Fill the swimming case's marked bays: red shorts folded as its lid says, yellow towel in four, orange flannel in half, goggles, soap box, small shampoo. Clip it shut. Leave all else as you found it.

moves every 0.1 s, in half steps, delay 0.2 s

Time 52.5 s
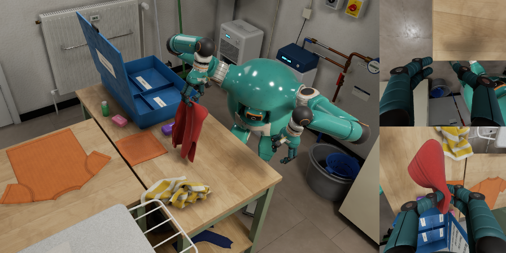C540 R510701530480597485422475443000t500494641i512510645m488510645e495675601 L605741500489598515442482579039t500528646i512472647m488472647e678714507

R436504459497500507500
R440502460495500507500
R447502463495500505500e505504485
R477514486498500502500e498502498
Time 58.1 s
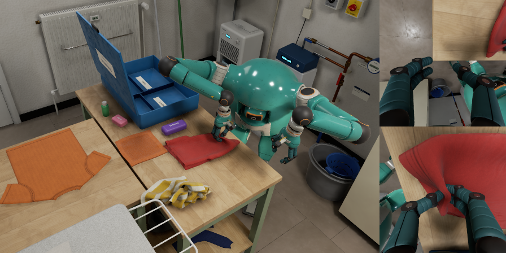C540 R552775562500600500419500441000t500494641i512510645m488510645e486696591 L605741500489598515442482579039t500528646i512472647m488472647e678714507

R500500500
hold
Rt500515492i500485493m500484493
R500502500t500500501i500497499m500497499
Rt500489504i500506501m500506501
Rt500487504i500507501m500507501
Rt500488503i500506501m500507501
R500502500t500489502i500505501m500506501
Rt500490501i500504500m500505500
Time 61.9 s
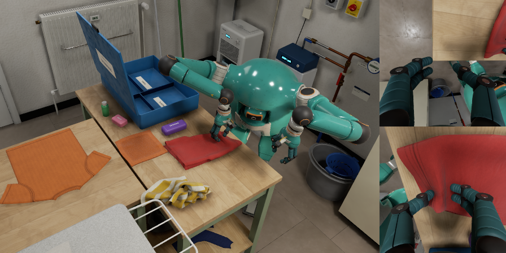C540 R552771562500600499419500441032t500474645i512522646m488525646e486694593 L605741500489598515442482579039t500528646i512472647m488472647e678714507

hold
hold
hold
hold
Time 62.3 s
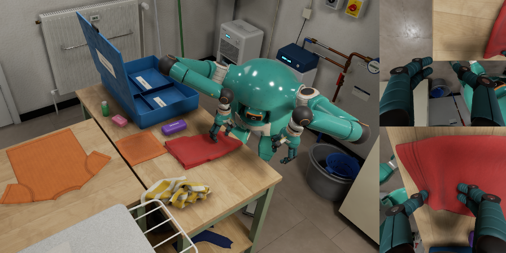C540 R552772562500600500419500441059t500461646i512538647m488538647e486695592 L605741500489598515442482579039t500528646i512472647m488472647e678714507

R498506502
R497510507t500501500i500499500m500499500
R495514507
R497514505
hold
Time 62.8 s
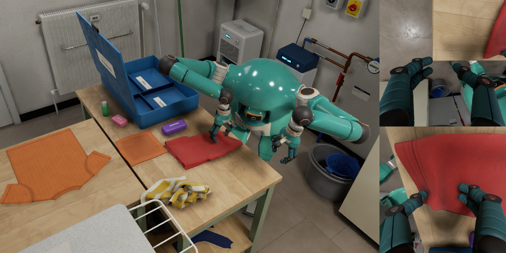C540 R551774563500600499419500441059t500461646i512537647m488537647e485696592 L605741500489598515442482579039t500528646i512472647m488472647e678714507

hold
R500500500
hold
Rt500496500i500504500m500504500
Rt500494500i500505500m500505500
R500502502i500504500m500504500
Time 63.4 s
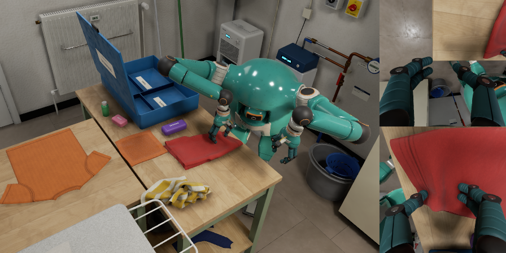C540 R551775563500600500419500441059t500461646i512538647m488538647e485697592 L605741500489598515442482579039t500528646i512472647m488472647e678714507

Rt500492500i500508500m500508500
R502502502t500496500i500504500m500504500
Rt500492500i500509500m500509500
hold
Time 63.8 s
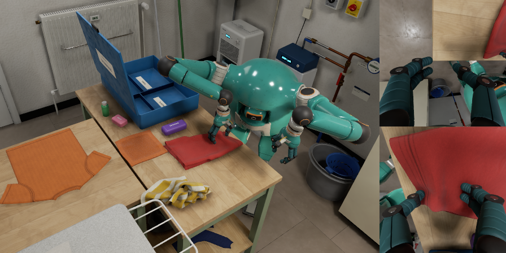C540 R551775563500600500419500441074t500453646i512545647m488545647e485697592 L605741500489598515442482579039t500528646i512472647m488472647e678714507

hold
hold
hold
R500498500
R498486500
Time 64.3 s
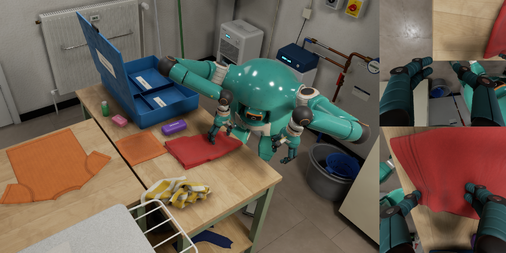C540 R552775563500600500419500441086t500448646i512551647m488551647e485697592 L605741500489598515442482579039t500528646i512472647m488472647e678714507

R496474501
R496468499
R495470497
R497480496
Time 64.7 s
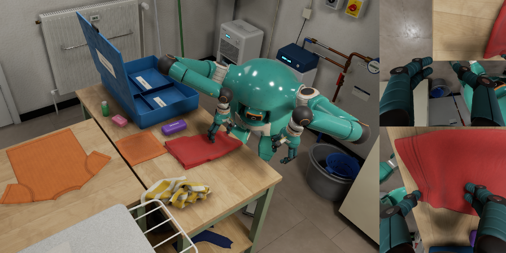C540 R551771563500600499419500441086t500448646i512551647m488551647e485695594 L605741500489598515442482579039t500528646i512472647m488472647e678714507

hold
hold
hold
R494494501500484500500t500504500i500499500m500499500 L487504506500492498500t500501500e492490499
R488490502500468500500t500508500i500495500m500496500 L474506511497484496500i500499500m500499500e486484499
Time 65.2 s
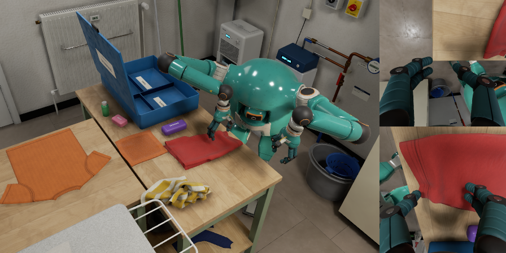C540 R551768563500600500419500441086t500448646i512551647m488551647e485694595 L605741500489598515442482579039t500528646i512472647m488472647e678714507

R486490503500462500500t500502500i500499500m500500499 L468506514497482496500e479482498
R486490503500462500500t500508500i500494500m500494500 L466506514497482496500t500501500e479490496
R486490501500462500500t500499500i500498500m500497500 L468508514497480496500e472498493
R486488501500462500500t500503500i500495500m500494500 L468508516497480496500i500499500m500499500e472500493
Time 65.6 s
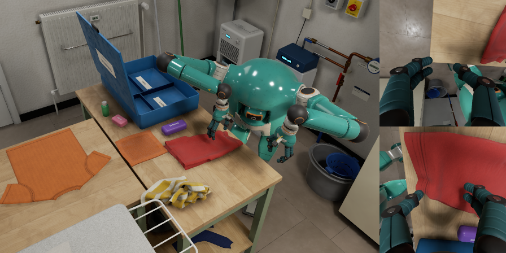C540 R548767563500600500434500425079t500452646i512549647m488549647e483695598 L600742503490599512433484573040t500529646i512472647m488472647e674711506

R486490501500462500500t500514498i500487499m500487499 L470510516499482496500e475498494
R486490503500462500500t500502500i500497500m500497500 L470508516497482496500t500501500
R486490501500462500500t500504500i500496500m500496500 L470508516497480496500
R486488501500462502500t500496500i500502500m500502500e492498514 L468508516497480496500i500499500m500499500
